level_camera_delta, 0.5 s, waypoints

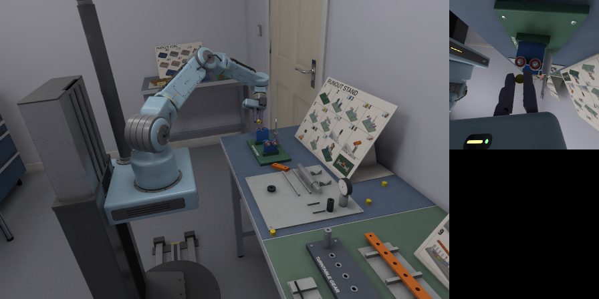R 115 508 1229, -9 70 -71, 92 33 21, 15. Base. Camera 611, -4 46 89, 100 8 0

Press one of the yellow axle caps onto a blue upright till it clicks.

R521529509496503491492 B500500500
